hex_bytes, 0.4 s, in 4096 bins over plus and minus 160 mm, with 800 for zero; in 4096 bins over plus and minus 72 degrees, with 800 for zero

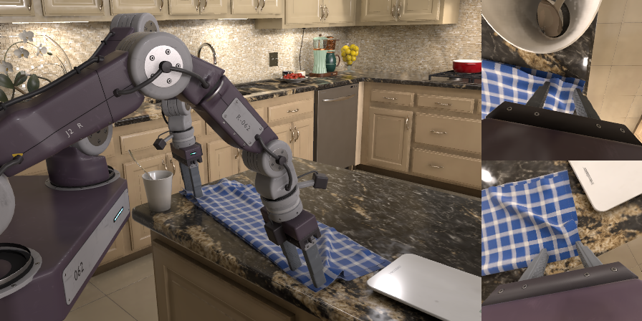R 115 462 790, 29 94 16, 50 -1 -86, 64. L -153 464 1270, 12 99 7, -50 0 86, 54. Camera 480, -1 28 96, 100 3 0

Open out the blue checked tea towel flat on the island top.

7FC7477FD7FF7FB7FF9998067598017FA7FF800B0B
